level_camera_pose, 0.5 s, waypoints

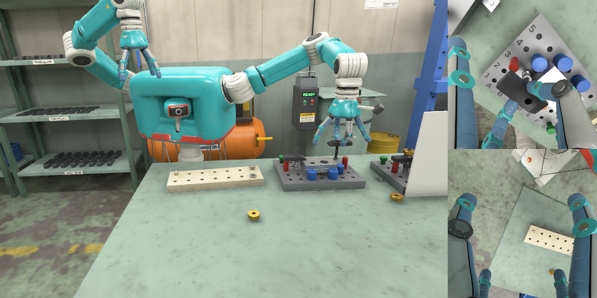R -270 74 864, 0 100 0, 93 0 -36, 126, tips 0 -73 123, 72 0 123, 0 72 123, -72 0 123. L 337 280 750, -1 100 -2, 2 -2 -100, 17, tips 0 16 122, 83 0 119, 0 -15 123, -75 0 122. Base. Camera 395, -1 36 93, 100 4 0
R433519466500600500593500464126t500500500i500500500m500500500r500500500 L584570437499600498502498400017t500500500i500500500m500500500r500500500 B500500500

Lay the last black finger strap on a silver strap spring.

R432519466 L584570436499600498501498400003t500477485i501500500m500530477
